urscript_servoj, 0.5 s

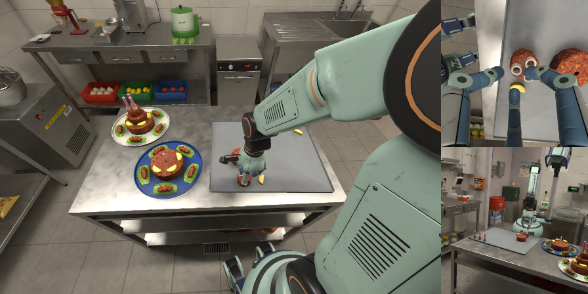R joints 2 1 135 1 35 37, 301 -9 950, 1 1 -100, 77 -64 0, 34, tips 0 -25 146, 21 13 147, -21 12 147. Torso joints 255. Base. Head -20 52. Camera 45 185 1497, 59 -21 -78, -34 -94 0
servoj([0.0356, 0.0144, 2.3580, 0.0257, 0.6083, 0.6389])
rq_move(194)
set_thumb([0.000, -0.025, 0.146])
set_index([0.021, 0.013, 0.147])
set_middle([-0.021, 0.012, 0.147])
set_torso([0.255])
set_base([0.000, 0.000, 0.0000])
set_head([-0.3421, 0.8992])

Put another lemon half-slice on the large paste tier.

servoj([0.2386, 0.1080, 2.3895, 0.0850, 0.4926, 0.3351])
set_middle([-0.021, 0.013, 0.147])
